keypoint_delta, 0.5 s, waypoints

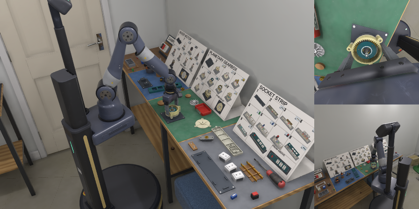R 2 1034 1499, 0 100 1, -61 0 -79, 83. Base. Camera 1088, -5 55 83, 100 8 0

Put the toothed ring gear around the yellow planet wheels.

R499509500495501492507501507 B500500500
